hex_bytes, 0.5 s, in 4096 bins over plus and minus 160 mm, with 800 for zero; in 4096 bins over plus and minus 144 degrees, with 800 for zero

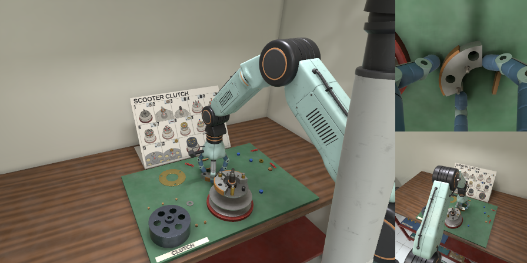R 66 619 801, 0 100 0, 6 0 100, 60, tips 0 -38 146, 33 19 146, -33 19 146. Base. Camera 654, 1 48 88, 100 -1 0

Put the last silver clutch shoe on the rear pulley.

800800800800800800BF28008D87D670B7727BA8E977E7BF800800800
